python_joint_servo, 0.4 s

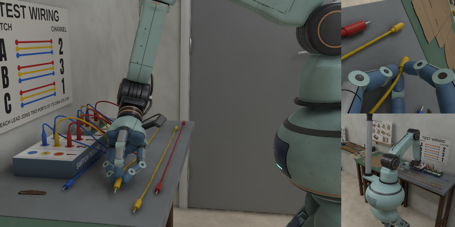R joints -3 51 107 78 59 -103, 415 233 28, -9 84 -53, 84 35 42, 6, tips 0 -8 147, 15 9 148, -7 4 147. Torso joints 278. Base. Camera 224 885 308, 13 -97 -22, -99 -14 0
arm.servo_j([-0.046, 0.885, 1.868, 1.358, 1.037, -1.794])
arm.gripper.move(0.006)
arm.move_thumb(0.000, -0.008, 0.147)
arm.move_index(0.015, 0.009, 0.148)
arm.move_middle(-0.007, 0.004, 0.147)
torso.move(0.278)
base.move(0.000, 0.000, 0.000)

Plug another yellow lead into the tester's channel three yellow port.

arm.servo_j([-0.048, 0.864, 1.879, 1.351, 1.025, -1.780])
arm.gripper.move(0.002)
arm.move_thumb(0.000, -0.006, 0.147)
arm.move_index(0.009, 0.006, 0.147)
arm.move_middle(-0.005, 0.003, 0.147)
